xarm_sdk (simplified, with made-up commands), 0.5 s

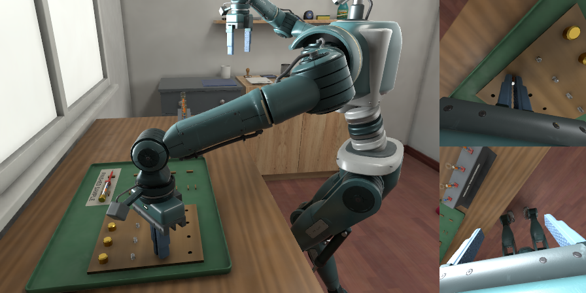R 417 -2 331, 0 0 -100, 0 -100 0, 110. L 181 695 26, 0 0 -100, 97 -26 0, 6. Base. Camera -187 1048 442, 51 -77 -38, -84 -55 0
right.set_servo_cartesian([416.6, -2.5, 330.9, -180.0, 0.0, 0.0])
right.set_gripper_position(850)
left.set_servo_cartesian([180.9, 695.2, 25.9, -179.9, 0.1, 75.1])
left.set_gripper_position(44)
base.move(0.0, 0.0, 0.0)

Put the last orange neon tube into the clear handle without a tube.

left.set_servo_cartesian([189.0, 684.5, 59.4, -180.0, 0.1, 75.1])
left.set_gripper_position(0)
